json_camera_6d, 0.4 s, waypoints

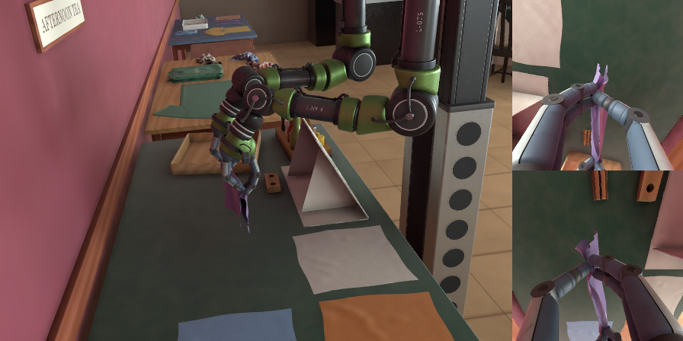R -71 -27 1392, 9 90 43, 97 -17 15, 0, tips 0 -18 144, 12 -4 145, -12 -2 145. L -35 45 1233, 9 90 43, -97 17 -15, 0, tips 0 2 143, 12 -9 147, -12 -9 146. Base. Camera 743, -7 -90 -42
{"right": {"position": [-0.071, -0.027, 1.392], "rotation": [-0.206, -0.406, 0.891, 0.975, -0.166, 0.149], "gripper": 0.000, "thumb": [0.000, -0.018, 0.144], "index": [0.012, -0.004, 0.145], "middle": [-0.012, -0.002, 0.145]}, "left": {"position": [-0.035, 0.045, 1.233], "rotation": [0.204, 0.406, -0.891, -0.975, 0.167, -0.147], "gripper": 0.000, "thumb": [0.000, 0.002, 0.143], "index": [0.012, -0.009, 0.147], "middle": [-0.012, -0.009, 0.146]}, "base": [0.000, 0.000, 0.000]}

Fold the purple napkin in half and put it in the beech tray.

{"right": {"position": [-0.071, -0.027, 1.393], "rotation": [-0.204, -0.405, 0.891, 0.975, -0.169, 0.147], "gripper": 0.000, "thumb": [0.000, -0.007, 0.140], "index": [0.012, -0.011, 0.140], "middle": [-0.012, -0.010, 0.141]}, "left": {"position": [-0.035, 0.044, 1.234], "rotation": [0.203, 0.402, -0.893, -0.975, 0.164, -0.148], "gripper": 0.001, "thumb": [0.000, -0.009, 0.138], "index": [0.012, 0.003, 0.141], "middle": [-0.012, 0.002, 0.142]}, "base": [0.010, -0.117, -0.001]}
